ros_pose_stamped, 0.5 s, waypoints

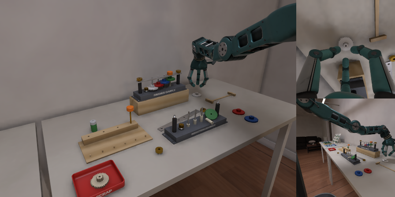R 688 -175 872, 0 0 -100, -74 68 0, 29, tips 0 -23 152, 20 12 152, -20 11 152. Base. Camera -151 546 1257, 83 -39 -40, -44 -90 -3
pose: {position: {x: 0.6885, y: -0.1748, z: 0.8721}, orientation: {x: 0.403, y: -0.915, z: 0.001, w: 0.000}}
gripper: {position: 0.0292}
thumb: {thumb_x: 0.0000, thumb_y: -0.0227, thumb_z: 0.1523}
index: {index_x: 0.0199, index_y: 0.0115, index_z: 0.1520}
middle: {middle_x: -0.0199, middle_y: 0.0115, middle_z: 0.1520}
base: {forward: 0.0000, left: 0.0000, turn_left: 0.000}

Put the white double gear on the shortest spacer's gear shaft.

pose: {position: {x: 0.6885, y: -0.1739, z: 0.8404}, orientation: {x: 0.402, y: -0.915, z: 0.000, w: 0.001}}
gripper: {position: 0.0297}
thumb: {thumb_x: 0.0000, thumb_y: -0.0230, thumb_z: 0.1524}
index: {index_x: 0.0200, index_y: 0.0121, index_z: 0.1521}
middle: {middle_x: -0.0199, middle_y: 0.0121, middle_z: 0.1522}
